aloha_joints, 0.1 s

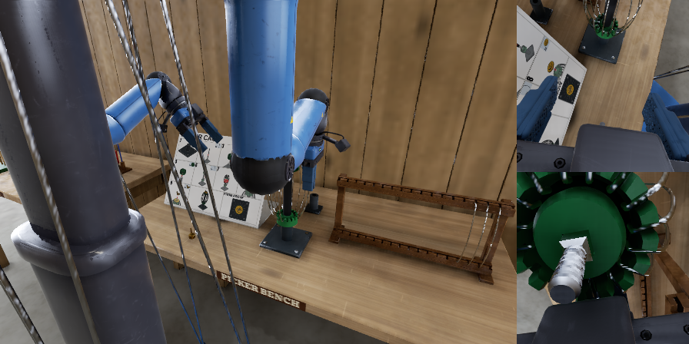R joints 0 -10 114 0 -104 -87, 370 -217 960, 0 0 -100, 100 -6 0, 6. L joints 4 -14 124 44 -104 -75, 353 83 1057, 6 -67 -74, -100 -9 0, 94. Torso joints 841. Base. Camera -331 -381 1309, 84 38 -40, 40 -92 -3
[0.063, -0.238, 2.172, 0.764, -1.820, -1.302, 1.00, 0.006, -0.179, 1.996, 0.001, -1.814, -1.522, 0.06, 0.841, 0.000, 0.000, 0.000]

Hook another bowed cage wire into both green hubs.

[0.063, -0.238, 2.173, 0.764, -1.820, -1.302, 1.00, 0.006, -0.179, 1.995, 0.001, -1.814, -1.521, 0.22, 0.841, 0.000, 0.000, 0.000]
